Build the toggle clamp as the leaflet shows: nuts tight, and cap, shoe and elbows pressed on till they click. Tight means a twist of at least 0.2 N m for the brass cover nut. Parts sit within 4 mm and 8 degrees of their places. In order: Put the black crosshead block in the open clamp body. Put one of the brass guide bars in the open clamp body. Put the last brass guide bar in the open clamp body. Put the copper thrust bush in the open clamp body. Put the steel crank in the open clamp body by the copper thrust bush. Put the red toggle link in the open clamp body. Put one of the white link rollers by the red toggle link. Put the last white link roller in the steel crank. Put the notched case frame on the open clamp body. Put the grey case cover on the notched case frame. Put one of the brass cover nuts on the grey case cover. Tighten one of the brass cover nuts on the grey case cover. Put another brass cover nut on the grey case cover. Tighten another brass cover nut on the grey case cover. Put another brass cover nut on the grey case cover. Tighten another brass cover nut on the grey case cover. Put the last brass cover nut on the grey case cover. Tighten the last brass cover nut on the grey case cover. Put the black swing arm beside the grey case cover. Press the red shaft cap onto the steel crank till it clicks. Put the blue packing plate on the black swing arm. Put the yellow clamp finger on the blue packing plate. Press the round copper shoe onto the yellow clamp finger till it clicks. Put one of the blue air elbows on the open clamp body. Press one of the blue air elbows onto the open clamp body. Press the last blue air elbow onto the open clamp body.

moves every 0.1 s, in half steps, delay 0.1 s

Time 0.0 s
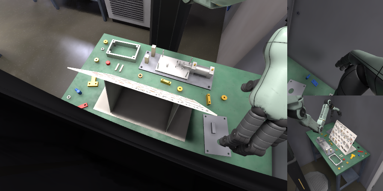C566 R555570269501600500467500406116t519487648i527625649m505626650r484626645e543559368

hold
Rm500498500
Ri497500500m500477498r500488501
Ri495500500m501448482r500451492
Ri493500499m502437455r502430465
Rm502455450r503442438
Rm502482466r503474446
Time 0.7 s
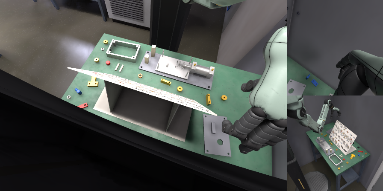C566 R555570269501600500467500406091t519487648i522623649m506571629r483574634e543559368

hold
Rm500499493
Rm500499494
R498500499500502500500
R494500498500508500500
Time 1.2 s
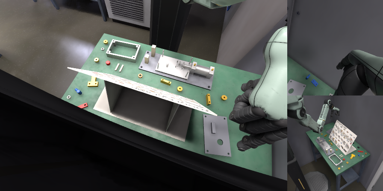C566 R555570269501600500467500406081t520487647i520621650m508552591r486548580e543559368

R490498497500514500500
R485498494500522500500
R480500490500528500500
R478500489500530500500
R477500490500530500500
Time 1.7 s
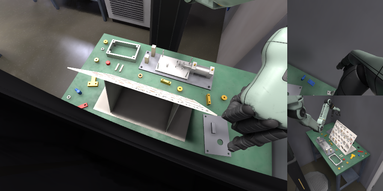C566 R552569268501600499451500413081t520487647i520621650m508552589r486548580e543558366

R479500492500532503500
R479500492500532503500
R478498489500530500500
R477498490500530500500
R477500490500532500500
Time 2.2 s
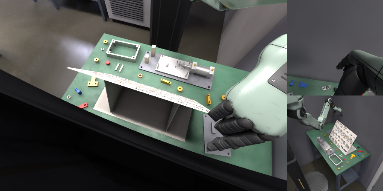C566 R546569264501600499428500431081t520487647i520621650m508552589r486548580e545553362

R477498490500532500500
R477498490500532503500
R477498490500530503500
R479500492500528500500
R483500492500522500500
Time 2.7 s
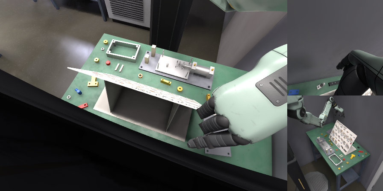C566 R540569262500600499411500454081t520487647i520621650m508552589r486548580e546547355

R486500495500514500500
R494498498500508500500
hold
R500500500
hold
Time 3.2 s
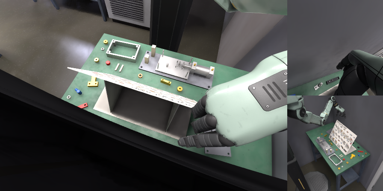C566 R536569260500600499405500468081t520487647i520621650m508552589r486548580e545544352

Ri500501500
R502500507t500503501i500497500
R504500518499496502500t500507501i500493500
R504498538495490504500t500510501i500491500
R503498560492484504500t500511500i500491500
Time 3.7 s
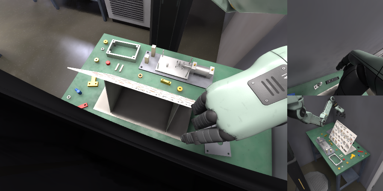C566 R537569263499600499406499466072t520492649i520615650m508552589r486548580e545546354

R502498574489480504500t500510500i500490500
R503496580488480506500t500510500i500490498
R505498581490480507500t500510500i500490492
R501504578492480507500t500510495i501490486
R495516571494482505500t500511488i502491484
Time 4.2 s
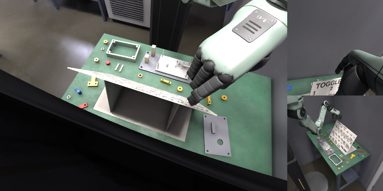C566 R538568283495599487414489449047t520509649i520597644m508552589r486548580e544563375

R486532562494484505500t501509484i502491489
R477548550495488504500t502507486i501496495
R472560541496492502500t501506491i500497499
R469566534498494503500t501505496i501496500
R469566534498494503500i500496500
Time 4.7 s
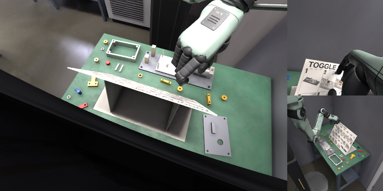C566 R533578297494598481421483440028t522523630i522587631m508552589r486548580e537575398

R469566534496494502500i500498500
R468564533496494502500t500502500
R470562533498494503500t500501500i500499500
R472558531498496503500t500503499i500497499m500500499r500501498
R478546526497496500500t500502500i500500499m500501500r500501499
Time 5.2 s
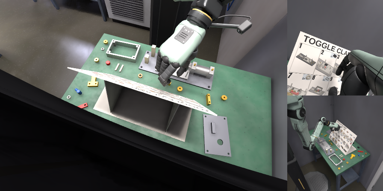C566 R524597306492597478426480436022t522527629i523584631m508552589r486548580e530579419

R485532516i500501500
R491516508499498502500m500500501
R498506503
hold
hold
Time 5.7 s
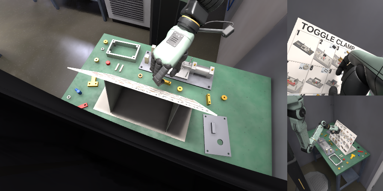C566 R521604310492597477428478435020t522529629i523583630m508552590r486549579e528579427

hold
R490500503
R474500508
R455500517
R439498522
R425498527
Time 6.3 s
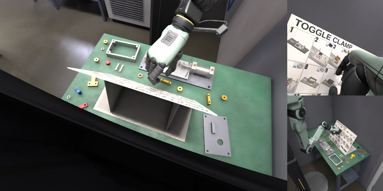C566 R515604312492597477428479434020t522529629i523583630m508552590r486549579e528579430

R419500532
R418500533
R420500530
R427500528
R435502524
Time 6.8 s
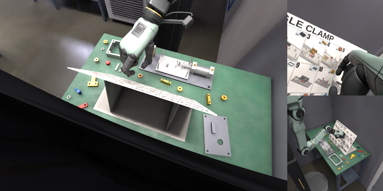C566 R496604320493597477428479434020t522529629i523583630m508552590r486549579e530579438

R452500517
R470500510
R486500505
hold
hold
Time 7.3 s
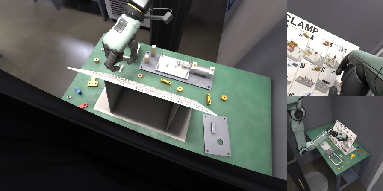C566 R482604325492597477428479434020t522529629i523583630m508552590r486549579e532579439

hold
R490500503
R480500507
R463498513
R446498519
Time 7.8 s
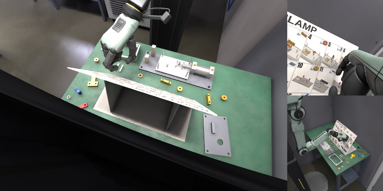C566 R480604325492597477428478435020t522529629i523583630m508552590r486549579e532579439

R433500523
R429500525
R429500525
R431500526
R433500523
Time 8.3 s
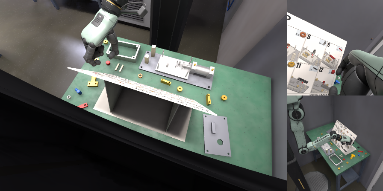C566 R462604331493597477428479434020t522529629i523583630m508552590r486549579e533579434

R440498520
R455500517
R473500510
R488500506
hold
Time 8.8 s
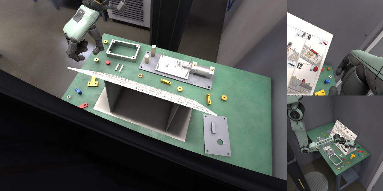C566 R448604336492597477428478434020t522529629i523583630m508552590r486549579e530579430

hold
R501500498
hold
hold
Rt500500501i499502502
Rt501494510i498510512
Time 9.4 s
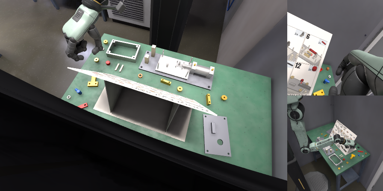C566 R448604337492597477428478435021t522529629i523584630m508552590r486549579e530579430

Rt501480518i497525518
Rt501467517i498532514
Rt498467508i500525505
Rt497479500
Rt497491498i500506499
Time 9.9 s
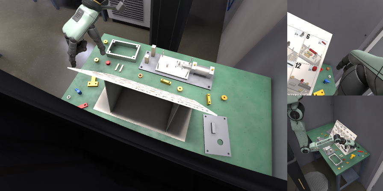C566 R448604337492597477427478435076t522492649i520621649m508552590r486549579e530579430

hold
hold
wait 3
R500498500e497508498
Re495514496
Re495520496
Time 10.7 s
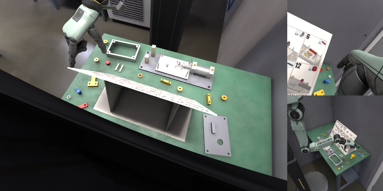C566 R448604337492597477428478435083t520487647i519625648m508552590r486549579e530580429

Re495522494
Re493526492
Re490530490
Re488534489
Re487536488
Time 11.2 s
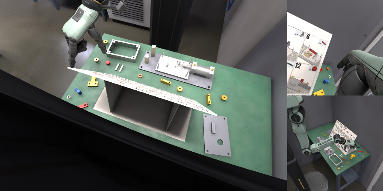C566 R448604337492597477428478435083t520487647i519625648m508552590r486549579e528587428

Re487536488
Re485538486
Re482540484
Re482540481
Re482540481
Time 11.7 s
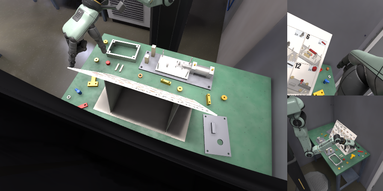C566 R448604337492597477427478435083t520487647i519625648m508552590r486549579e525597424

Re480538480
Re480538480
Re478538479
Re477536478
Re475536476
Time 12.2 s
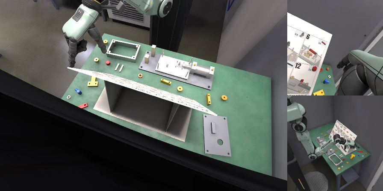C566 R448604337492597477427478435083t520487647i519625648m508552590r486549579e520608419

Re475536476
Re477532478
Re480524480
Re484520485
R500502500e487516488
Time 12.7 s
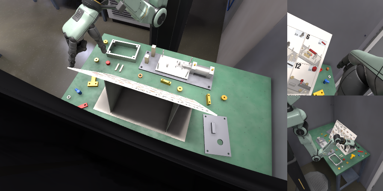C566 R448604337492597477427478435083t520487647i519625648m508552590r486549579e513617414

Re488514489
hold
hold
hold
hold
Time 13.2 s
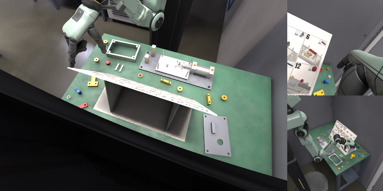C566 R448604337492597477427478435083t520487647i519625648m508552590r486549579e511620411

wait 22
Rt500502501i500496501
R497502500500496500500t500509502i500492502
R494504498503492500500t500513501i500490501
R486506495504484501500t500513500i500489500
R480510493506476502500t500510500i500490500
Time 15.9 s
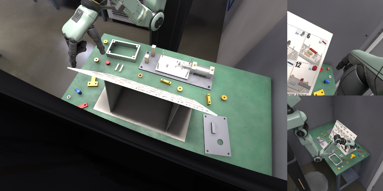C566 R447605337492597477429479433074t520493649i520619650m508552590r486549579e510620411

R479512494507472500500t500509500i500490500
R478512493507472500500i500495500
R479512492506470502500t500505500i500495500
R479512492506470502500t500504500i500497500
R478512493507470500500t500507500i501492500m500500499r500500499
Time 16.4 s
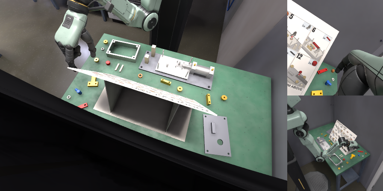C566 R442608335497598482450483415050t520509649i520603650m508552590r486549579e502617408

R476512492507470500500t499500500i500499500m500501500r500500501
R476514492507470500500t500503500i500497500m500500499
R478514493507470500500t500498500i500502500m500500501
R479512492506472502500t500499500i500502500
R479512492508472503500
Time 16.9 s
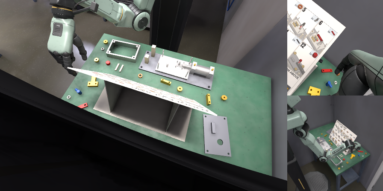C566 R435612333500599489478490403044t520513649i520598650m508553589r486549580e492613404

R479512492509470502500
R479512492507470500500
R477514490506470502500
R481512488506470502500t500502500i500498500
R486512485503470502500t500505500i500495500
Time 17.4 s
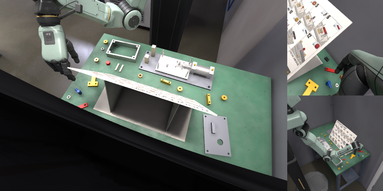C566 R429616331501600497507497400046t520512649i520601650m508553590r486549580e482607399

R493514480502470504500t500508500i500492500
R499514474499470504500t500510500i500490500
R502512471498470503500t500507499m500500498r500500499
R504512471498470503500t500499500i499500500m500500499
R504512468496470505500t499500500i500499500
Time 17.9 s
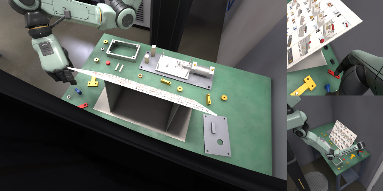C566 R427619325499600498536499407030t520522649i520590650m508553590r486549580e476602394

R504514468496470505500t500503500i500495499
R504512468496470505500t501515498i502484497m500500498r500500498
R506514469496470505500t500502500i499500500m500500501r500500501
R503514470496470505500i499505501
R503512470496470505500
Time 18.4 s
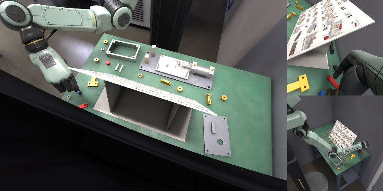C566 R427623316495600494562498421018t520530648i521581649m508552588r486549578e472596387

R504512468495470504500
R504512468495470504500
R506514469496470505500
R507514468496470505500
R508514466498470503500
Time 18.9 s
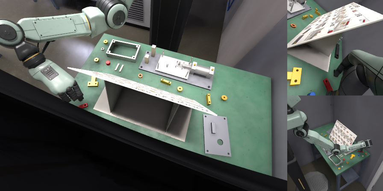C566 R428627308494599489580498441027t519524649i520588650m508552590r486549580e469588379

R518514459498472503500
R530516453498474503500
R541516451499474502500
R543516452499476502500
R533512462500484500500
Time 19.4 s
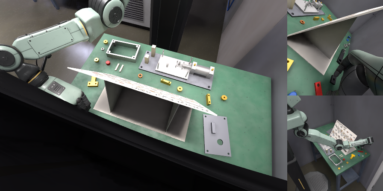C566 R435632295496599486595499468027t519524649i520588650m508552590r486549580e468578368

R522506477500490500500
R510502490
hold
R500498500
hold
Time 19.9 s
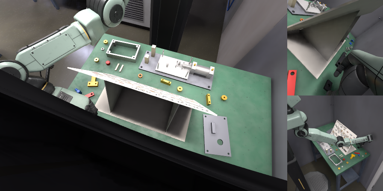C566 R440634289496599485597500476028t519524649i520588650m508552590r486549580e469574363

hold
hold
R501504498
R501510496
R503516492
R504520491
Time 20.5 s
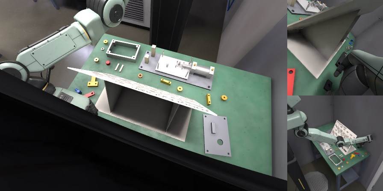C566 R440634289497599485597500476028t519524649i520588650m508552590r486549580e469574363

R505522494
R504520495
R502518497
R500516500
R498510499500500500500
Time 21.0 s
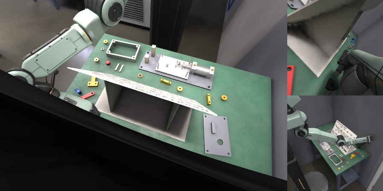C566 R441640287497599485597500476028t519524649i520588650m508552590r486549580e469571361

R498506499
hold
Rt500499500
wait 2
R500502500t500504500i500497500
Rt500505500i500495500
